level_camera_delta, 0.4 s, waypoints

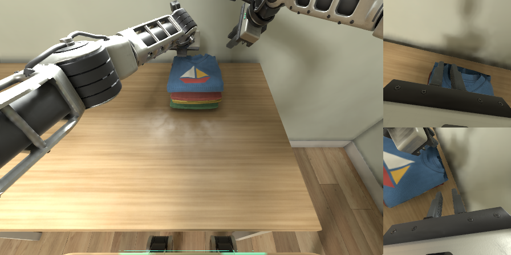R 130 304 568, -33 80 50, 19 -47 86, 23. L -36 364 619, -6 71 70, 100 5 3, 17. Base. Head 0 54. Camera 1279, 0 81 58, 100 0 0

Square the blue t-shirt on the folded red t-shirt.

R500500500 L492462488494505493509 B500500500
